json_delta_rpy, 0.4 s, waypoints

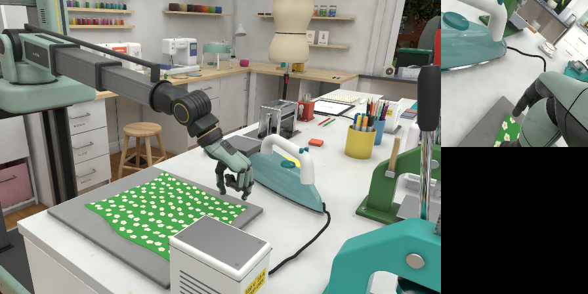R 954 9 49, 0 0 -100, 98 20 0, 25, tips 15 19 124, 15 75 126, 6 43 74, -10 40 66. Camera 1362 -622 450, -55 76 -35, 80 59 3

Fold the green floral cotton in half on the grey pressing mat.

{"arm": {"position": {"x": 5.5, "y": 0.7, "z": -16.1}, "thumb": {"thumb_x": 0.0, "thumb_y": 0.2, "thumb_z": 0.0}, "index": {"index_x": -0.1, "index_y": -1.1, "index_z": -0.2}, "middle": {"middle_x": 0.0, "middle_y": 0.1, "middle_z": 0.4}, "ring": {"ring_x": 0.0, "ring_y": 0.0, "ring_z": 0.1}}}
